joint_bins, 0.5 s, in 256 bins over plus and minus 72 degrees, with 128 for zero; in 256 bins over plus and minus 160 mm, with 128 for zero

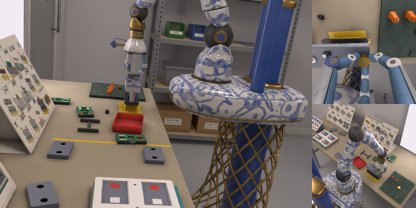R joints 12 17 -15 133 9 30 92, 353 -141 123, 0 0 -100, -60 -80 0, 19, tips 0 -18 147, 14 10 146, -14 11 146. Torso joints 576. Base. Camera 570 1261 426, -22 -93 -29, -97 20 12

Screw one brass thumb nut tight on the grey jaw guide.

124 128 124 128 131 128 144 8 128 128 128 129 128 128 129 130 129 128 128 128 128
